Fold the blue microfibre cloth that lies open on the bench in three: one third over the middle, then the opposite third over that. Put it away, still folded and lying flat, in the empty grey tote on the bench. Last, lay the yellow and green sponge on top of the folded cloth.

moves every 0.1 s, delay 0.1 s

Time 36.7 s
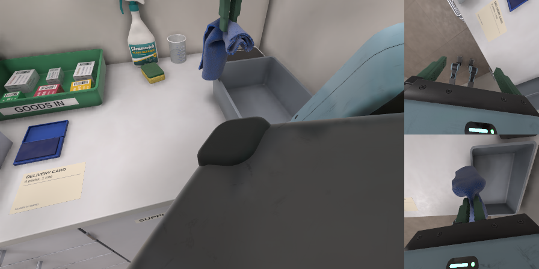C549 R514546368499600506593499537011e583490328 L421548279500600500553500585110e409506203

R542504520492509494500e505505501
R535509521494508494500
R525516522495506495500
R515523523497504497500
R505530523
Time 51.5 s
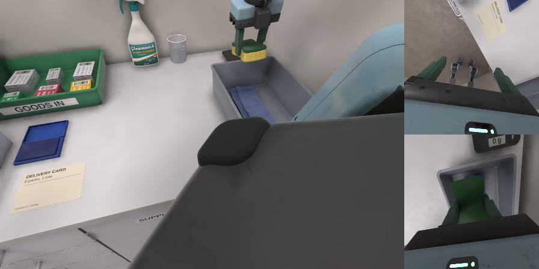C549 R534568385504599514597493524050e581488327 L421548279500600500553500585110e409506203

R510506489498502499500e508501494
R506503493499501499500e504501497
R503501497
hold
R500500500
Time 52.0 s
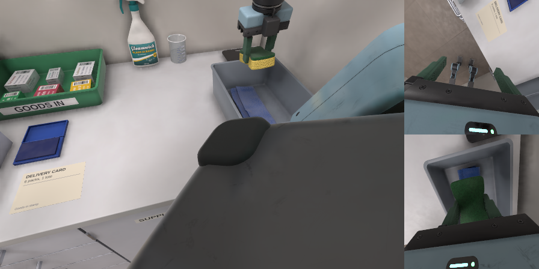C549 R538570381506599512597492521050e585488323 L421548279500600500553500585110e409506203

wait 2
R500506499
R501514497
R503525495501500500500
R504534493502500501500
R505538492
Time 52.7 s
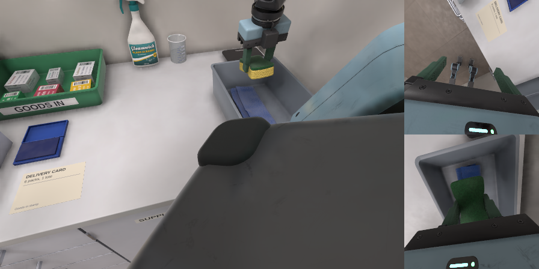C549 R539578379506599513597492521050e585489324 L421548279500600500553500585110e409506203

R505538492502501501500
R504535493
R503531494501500500500
R502526495
R502521497
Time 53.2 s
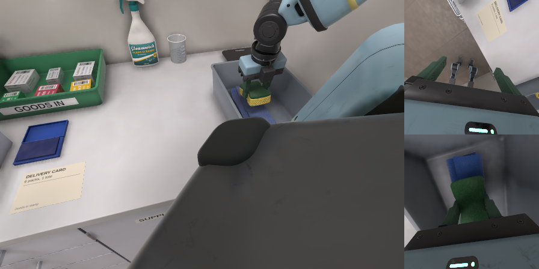C549 R541598376505599515598492520050e584493330 L421548279500600500553500585110e409506203

R501517498
R500514499
R500509500
hold
hold
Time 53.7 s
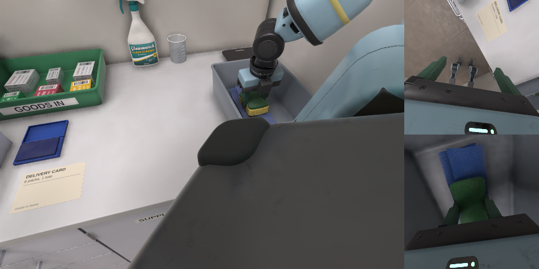C549 R541605375505599516598492520051e582497334 L421548279500600500553500585110e409506203

R500500500501500501530
R500500501
R500494500
R500486499
R500476499
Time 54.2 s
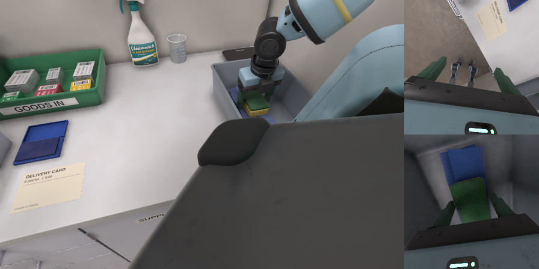C549 R541603375504599517598492520081e583496333 L421548279500600500553500585110e409506203

R499468500
R498463502
R497461505
R492460506e507494488
R486460505501500500500e507500494
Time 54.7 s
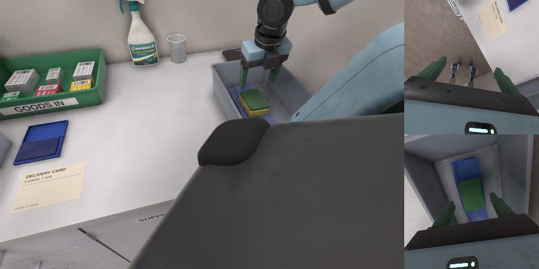C549 R540587376504599516598493520081e586490324 L421548279500600500553500585110e409506203

R480461503
R474464501e496501505
R470466499e494504510
R470469498e489500509
R481481498e490498505
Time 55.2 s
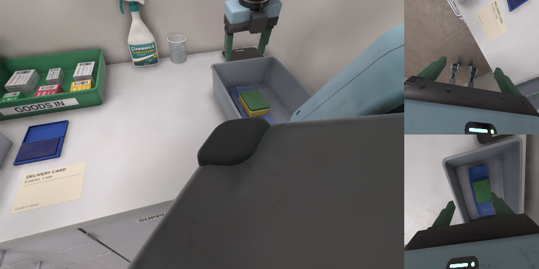C549 R526564377504598517598493520081e586490324 L421548279500600500553500585110e409506203

hold
R500500500500500500500
hold
R500500500
hold
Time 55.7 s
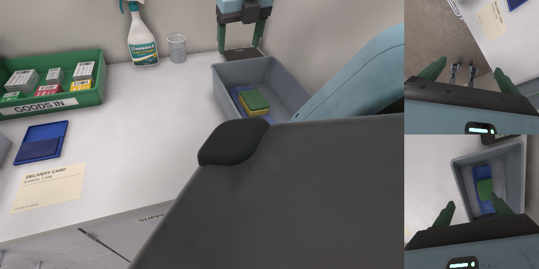C549 R523561376504598517598492520081e583489326 L421548279500600500553500585110e409506203

hold
hold
hold
hold
hold
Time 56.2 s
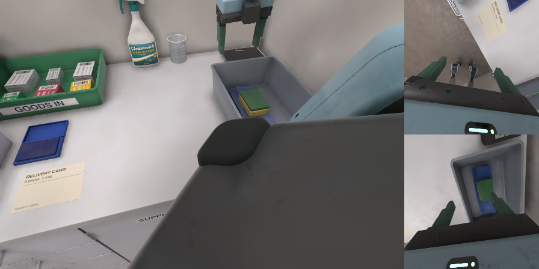C549 R523561376504598517598492520081e584489326 L421548279500600500553500585110e409506203

done
